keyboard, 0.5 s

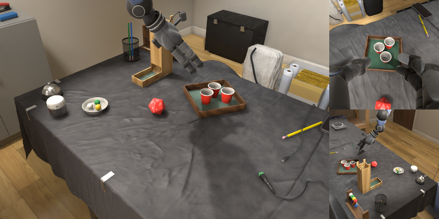R 88 433 859, 61 77 18, 28 1 -96, 58, tips 0 -41 177, 15 40 178, -15 39 178. Camera 623, 0 60 80, 100 1 0

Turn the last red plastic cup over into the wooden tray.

esc
